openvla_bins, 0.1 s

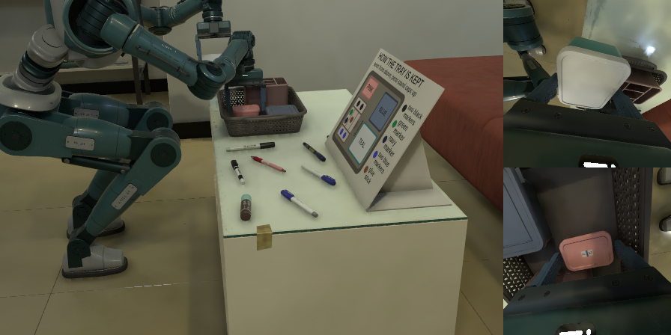R -18 -189 1869, 4 96 28, -99 7 -7, 97. L -118 -361 1962, 8 100 4, 99 -8 8, 95. Base. Camera 988, -4 -92 -38

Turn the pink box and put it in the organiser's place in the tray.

128 128 128 128 128 128 225 128 128 128 128 128 128 198 128 128 128
